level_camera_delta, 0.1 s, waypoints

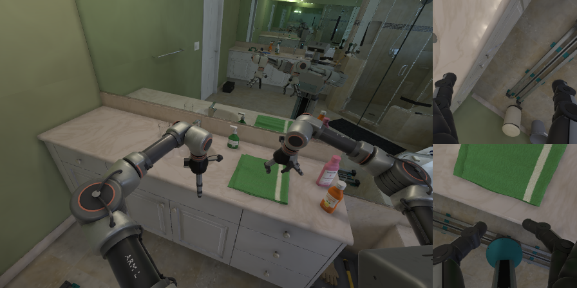R 303 558 627, -2 96 27, 100 0 9, 48, tips 0 -34 145, 23 102 129, 0 32 147, -23 103 129. L -36 591 592, -2 98 21, 18 21 -96, 126, tips 0 76 145, 23 -103 129, 0 -74 147, -23 -103 129. Base. Camera 795, 4 57 82, 100 -7 0

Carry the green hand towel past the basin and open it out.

R499500500500500500499t500500500i500500500m500500500r500500500 L499500500500500499500t500500500i500500500m500500500r500500500 B557619410
